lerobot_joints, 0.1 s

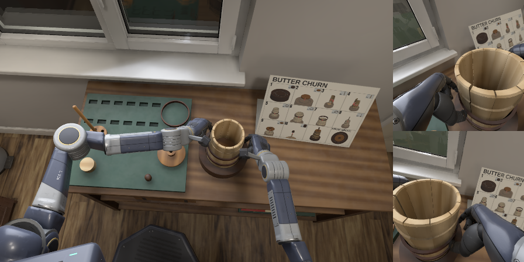R joints 66 79 -93 84 86 -43 27, 580 -280 167, 2 41 -91, 100 -6 0, 29, tips 15 17 124, 15 77 125, 6 44 74, -10 40 66, -21 39 60. L joints 3 83 -96 69 54 -49 86, 589 -139 166, -2 -42 -91, -100 4 0, 30, tips 12 -16 124, 14 -78 125, 7 -44 71, -10 -41 63, -21 -40 57. Torso joints 602. Base. Camera 187 -196 1195, 37 10 -92, 26 -97 0
{"right_j1.pos": 66.1, "right_j2.pos": 79.3, "right_j3.pos": -92.8, "right_j4.pos": 84.5, "right_j5.pos": 86.1, "right_j6.pos": -43.0, "right_j7.pos": 27.4, "right_grip.pos": 30, "right_thumb_x.pos": 14.8, "right_thumb_y.pos": 16.5, "right_thumb_z.pos": 124.0, "right_index_x.pos": 15.0, "right_index_y.pos": 77.0, "right_index_z.pos": 125.1, "right_middle_x.pos": 6.3, "right_middle_y.pos": 43.7, "right_middle_z.pos": 74.2, "right_ring_x.pos": -9.6, "right_ring_y.pos": 40.0, "right_ring_z.pos": 66.2, "right_little_x.pos": -21.2, "right_little_y.pos": 39.1, "right_little_z.pos": 59.5, "left_j1.pos": 3.3, "left_j2.pos": 83.1, "left_j3.pos": -95.8, "left_j4.pos": 69.0, "left_j5.pos": 54.0, "left_j6.pos": -48.7, "left_j7.pos": 86.1, "left_grip.pos": 31, "left_thumb_x.pos": 11.9, "left_thumb_y.pos": -16.1, "left_thumb_z.pos": 124.2, "left_index_x.pos": 14.1, "left_index_y.pos": -78.1, "left_index_z.pos": 125.4, "left_middle_x.pos": 6.6, "left_middle_y.pos": -43.6, "left_middle_z.pos": 71.0, "left_ring_x.pos": -9.5, "left_ring_y.pos": -40.6, "left_ring_z.pos": 63.4, "left_little_x.pos": -21.3, "left_little_y.pos": -39.6, "left_little_z.pos": 56.9, "t1.pos": 601.6, "forward.pos": 0.0, "left.pos": 0.0, "turn_left.pos": 0.0}

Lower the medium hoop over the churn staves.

{"right_j1.pos": 65.8, "right_j2.pos": 78.9, "right_j3.pos": -93.1, "right_j4.pos": 84.5, "right_j5.pos": 86.2, "right_j6.pos": -42.9, "right_j7.pos": 27.3, "right_grip.pos": 14, "right_thumb_x.pos": 18.7, "right_thumb_y.pos": 20.1, "right_thumb_z.pos": 124.3, "right_index_x.pos": 16.2, "right_index_y.pos": 73.7, "right_index_z.pos": 125.0, "right_middle_x.pos": 6.3, "right_middle_y.pos": 43.9, "right_middle_z.pos": 74.2, "right_ring_x.pos": -10.4, "right_ring_y.pos": 40.1, "right_ring_z.pos": 65.9, "right_little_x.pos": -20.6, "right_little_y.pos": 39.0, "right_little_z.pos": 59.2, "left_j1.pos": 2.8, "left_j2.pos": 82.9, "left_j3.pos": -95.8, "left_j4.pos": 68.7, "left_j5.pos": 54.0, "left_j6.pos": -48.3, "left_j7.pos": 86.2, "left_grip.pos": 28, "left_thumb_x.pos": 14.9, "left_thumb_y.pos": -17.1, "left_thumb_z.pos": 124.3, "left_index_x.pos": 15.5, "left_index_y.pos": -75.4, "left_index_z.pos": 125.4, "left_middle_x.pos": 6.6, "left_middle_y.pos": -43.6, "left_middle_z.pos": 72.0, "left_ring_x.pos": -9.5, "left_ring_y.pos": -40.6, "left_ring_z.pos": 64.4, "left_little_x.pos": -21.3, "left_little_y.pos": -39.6, "left_little_z.pos": 57.9, "t1.pos": 601.3, "forward.pos": -0.1, "left.pos": 0.1, "turn_left.pos": 0.0}
